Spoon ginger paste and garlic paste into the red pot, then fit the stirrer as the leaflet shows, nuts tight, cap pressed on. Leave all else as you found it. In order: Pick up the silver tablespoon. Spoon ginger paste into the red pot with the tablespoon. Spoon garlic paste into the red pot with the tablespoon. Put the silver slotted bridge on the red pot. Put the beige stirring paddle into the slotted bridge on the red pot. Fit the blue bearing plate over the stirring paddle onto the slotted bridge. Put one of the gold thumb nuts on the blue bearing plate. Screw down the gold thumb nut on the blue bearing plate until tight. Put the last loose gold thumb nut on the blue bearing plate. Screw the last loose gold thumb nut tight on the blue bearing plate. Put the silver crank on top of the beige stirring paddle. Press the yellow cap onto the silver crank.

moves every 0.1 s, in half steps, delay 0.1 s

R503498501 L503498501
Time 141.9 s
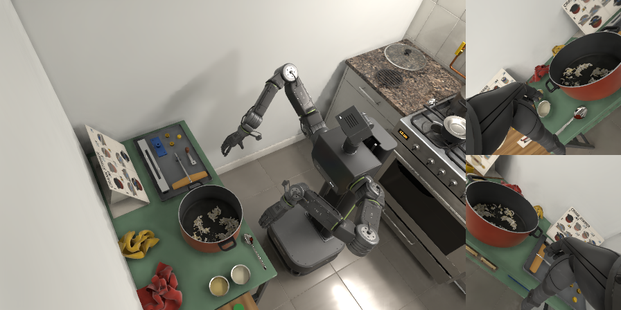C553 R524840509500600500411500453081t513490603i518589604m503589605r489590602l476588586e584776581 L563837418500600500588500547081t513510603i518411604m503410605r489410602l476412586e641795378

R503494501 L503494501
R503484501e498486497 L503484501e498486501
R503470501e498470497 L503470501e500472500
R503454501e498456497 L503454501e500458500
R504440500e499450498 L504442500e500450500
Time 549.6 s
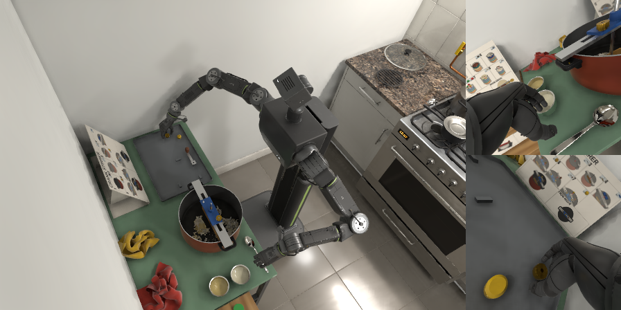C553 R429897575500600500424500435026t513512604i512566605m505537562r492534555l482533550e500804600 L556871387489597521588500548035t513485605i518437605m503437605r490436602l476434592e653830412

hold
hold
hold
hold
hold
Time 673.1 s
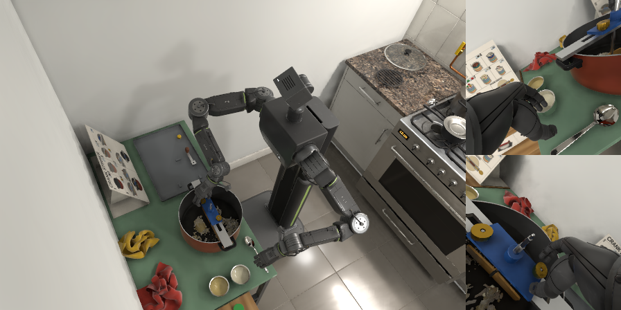C553 R489858448500600500417501444046t512510604i521570605m506569605r492534551l482534546e480788527 L556871387489597521588500548035t513485605i518437605m503437605r490436602l476434592e653829413

Rl501499503
Rr500500502l500499502
Rr500500502
R501486502l500500501e501484495 Le501500497
R503462501r500500502e503454494
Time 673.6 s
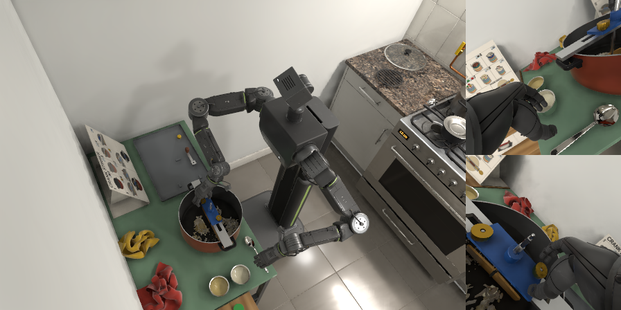C553 R489858448500600500417501444049t512508604i520570605m505570605r492534554l482532550e480788527 L556871387489597521588500548035t513485605i518437605m503437605r490436602l476434592e653829413

R503438501e506428494
R502420503e510412497
R499416510e508418509
R496424521
R490442538
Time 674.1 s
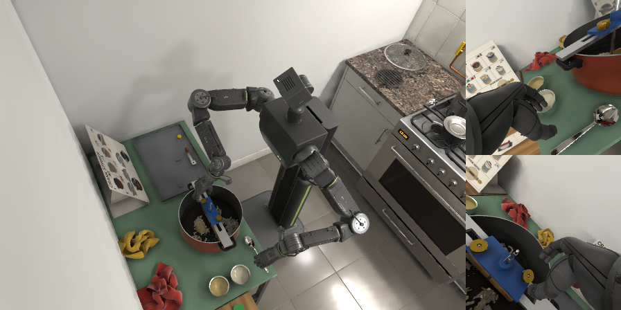C553 R489845448500600500417500444049t512508604i520570605m505570605r492534555l482533550e481775527 L557871387489597521588500548035t513485605i518437605m503437605r490436602l476434592e653829413

R485462559500502500500
R477482580
R467500600500504500500e490496596
R463512616e493502612
R462516626502504499500e500508625
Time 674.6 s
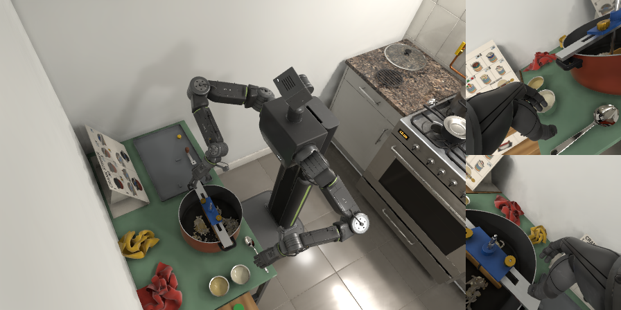C553 R485839462500600500417500445049t512508604i520570605m505570605r492534555l482533550e480769541 L556871387489597521588500548035t513485605i518437605m503437605r490436602l476434592e653829413

R464518631502504499500e505524638
R461524633
R465532633501504502500
R475542630501504502500
R488552624500504500500
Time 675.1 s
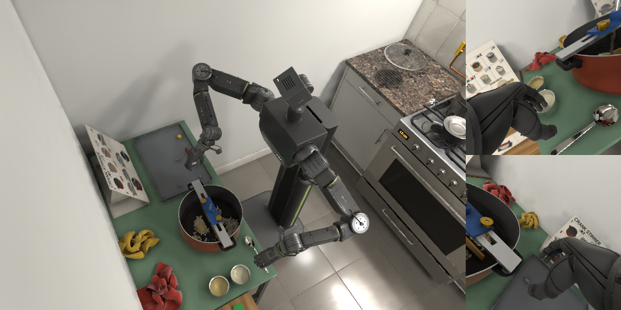C553 R477844490500600500415500447049t512508604i520570605m505570605r492534555l482533550e482774570 L556871387489597521588500548035t513485605i518437605m503437605r490436602l476434592e653829413

R497562619502504499500e556562622
R503568618502504499500e567568616
R506570619502504499500e581566613 Le500502500
R509570620501506502500
R512570618
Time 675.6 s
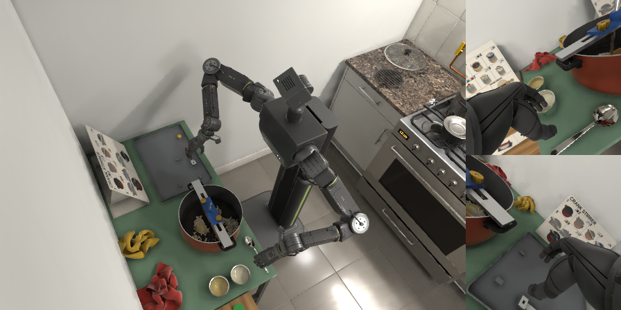C553 R477857515501600500414500449049t512508604i520570605m505570605r492534555l482533550e495787596 L556871387489597521588500548035t513485605i518437605m503437605r490436602l476434592e653830412

R513564603501504502500
R512548576
R508528546
R503512521
hold
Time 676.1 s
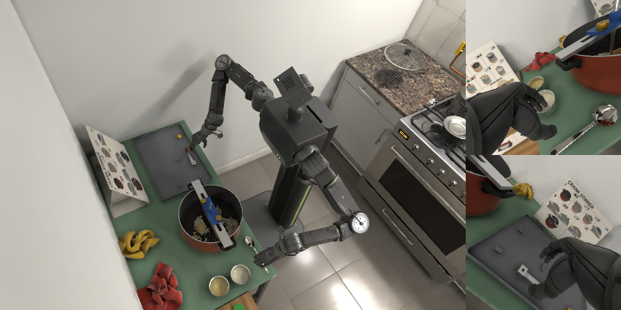C553 R479868532499600500413500451049t512508604i520570605m505570605r492534555l482533550e511792611 L556871387489597521588500548035t513485605i518437605m503437605r490436602l476434592e653829412

hold
hold
R503500501
hold
hold
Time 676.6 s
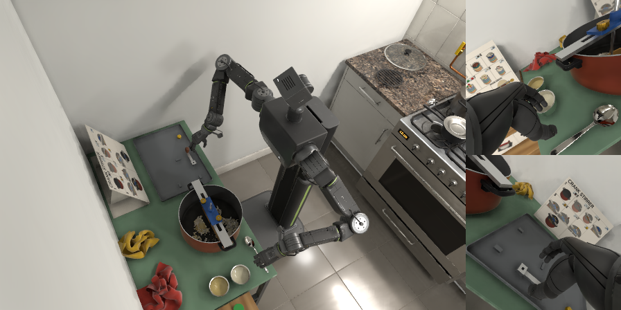C553 R479869533500600500413500451049t512508604i520570605m505570605r492534555l482533550e511792611 L556871387489597521588500548035t513485605i518437605m503437605r490436602l476434592e653830412

hold
hold
hold
hold
hold
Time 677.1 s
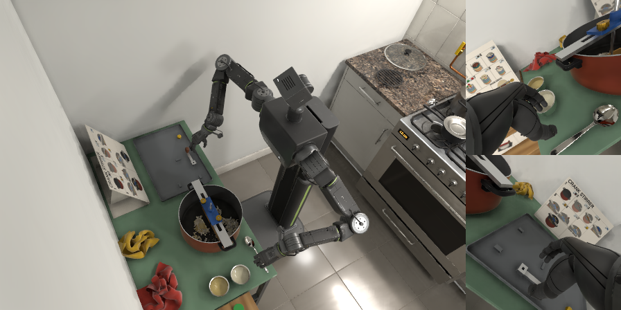C553 R479869533500600500413500451049t512508604i520570605m505570605r492534555l482533550e511792611 L556871387489597521588500548035t513485605i518437605m503437605r490436602l476434592e653830412

hold
hold
hold
R493522495t500502500i499498500m500498500
R482544489t500504500
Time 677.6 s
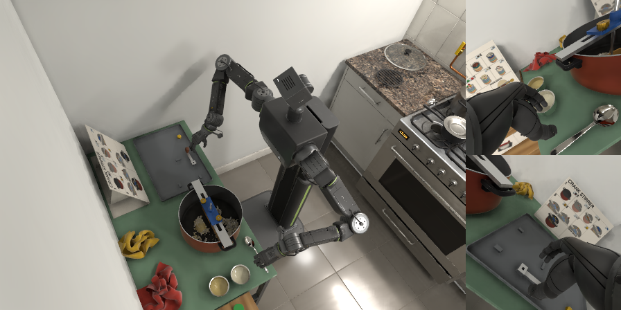C553 R479869533500600500413500451049t512508604i520570605m505570605r492534555l482533550e511792611 L556871387489597521588500548035t513485605i518437605m503437605r490436602l476434592e653830412

R475562484499500498500t501514499i499494500m500494499r500500499l500500499
R470564480t500503500i500498500m500498500r500500501l500501500e455524457
R473560481t501512498i500493499m500493498r500500499l500500499
R478556482t500495501i500501500m500501501r500500501l500500501
R486550487
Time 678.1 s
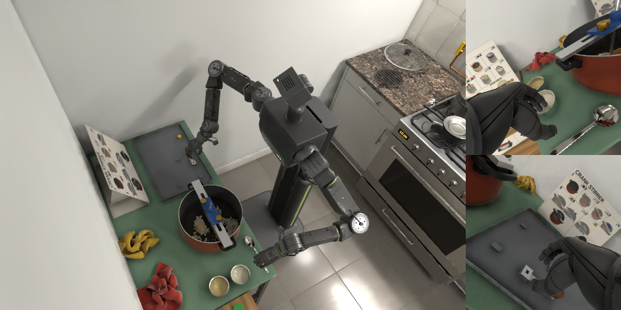C553 R473881529501600500413501451032t513519604i520564605m505564604r492534555l482533549e503795604 L556871387489597521588500548035t513485605i518437605m503437605r490436602l476434592e653829412

R493548492
R496548498
R497546502
R499544503
R504540502
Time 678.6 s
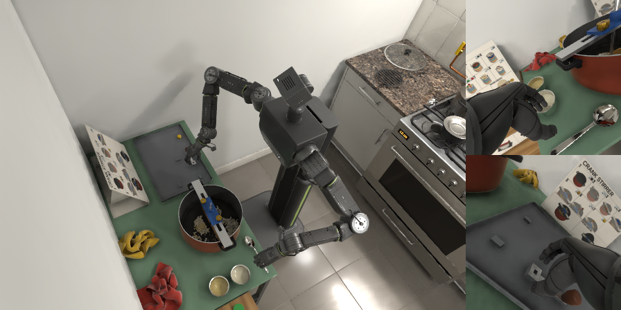C553 R471892528501600500413501451041t513512605i519566605m505566606r492534556l482533550e498800598 L556871387489597521588500548035t513485605i518437605m503437605r490436602l476434592e653829412

R504526502
hold
hold
hold
hold
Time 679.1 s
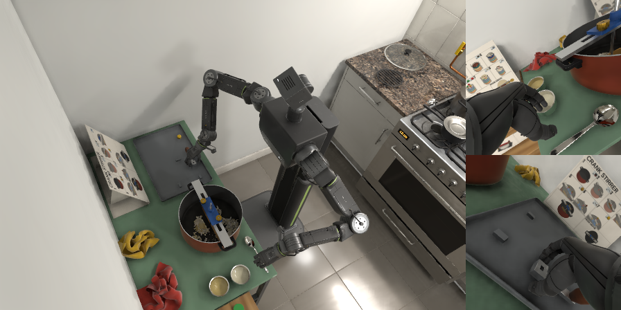C553 R472896528501600500413500451041t513512605i519566605m505566606r492534556l482533550e497803596 L556871387489597521588500548035t513485605i518437605m503437605r490436602l476434592e653829412

hold
R502500499
hold
hold
hold
